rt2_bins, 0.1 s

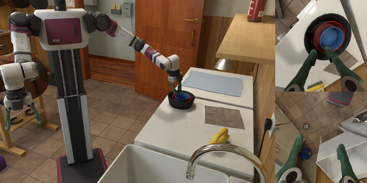R 561 -211 1092, 0 0 -100, 0 100 0, 100. L 281 637 960, 5 21 -98, -34 92 19, 23. Camera 1388 -49 1594, -84 31 -45, 35 94 1

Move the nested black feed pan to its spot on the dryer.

0 128 128 128 128 128 128 0 132 118 127 140 138 131 196
